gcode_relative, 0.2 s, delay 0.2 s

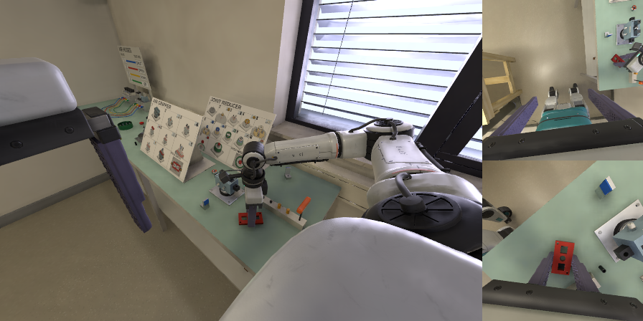R 362 -399 16, 1 0 -100, 68 -74 0, 45. L 304 -25 363, 0 0 -100, 0 -100 0, 128. Base. Head -50 35. Camera 127 -68 542, 53 -63 -57, -77 -64 0

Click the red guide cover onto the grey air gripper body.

T1 G91 G1 X-0.1 Y-0.2 Z29.6 A0.2 B-0.1 C0.0 S35.3
